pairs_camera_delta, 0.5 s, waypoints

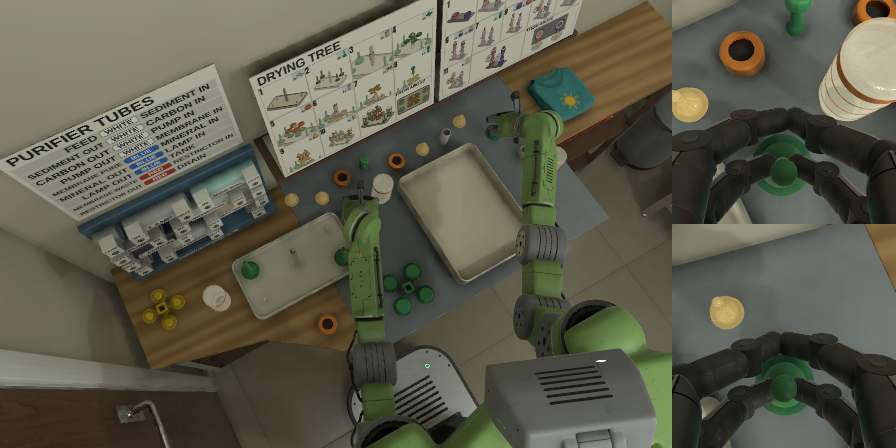R 483 -305 1475, -13 -26 96, 97 -23 7, 0, tips 18 -7 143, 18 3 141, -18 10 144, -18 -10 144. L 67 -58 1396, 2 -28 96, 100 3 -2, 0, tips 18 6 143, 18 -3 141, -18 -11 145, -18 10 145. Base. Camera 1397, -1 -33 -95

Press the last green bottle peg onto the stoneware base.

R: position x=-98 y=+104 z=-62 rotation rx=+0.1 ry=-2.0 rz=-6.0 thumb thumb_x=+0 thumb_y=+16 thumb_z=-10 index index_x=+0 index_y=-21 index_z=-13 middle middle_x=+0 middle_y=-31 middle_z=-19 ring ring_x=+0 ring_y=+31 ring_z=-18 | L: position x=-46 y=+6 z=-121 rotation rx=-0.3 ry=+0.7 rz=+2.5 thumb thumb_x=+0 thumb_y=-15 thumb_z=-9 index index_x=+0 index_y=+22 index_z=-14 middle middle_x=+0 middle_y=+31 middle_z=-19 ring ring_x=+0 ring_y=-30 ring_z=-19 | base forward=+0 left=+0 turn_left=+0.0
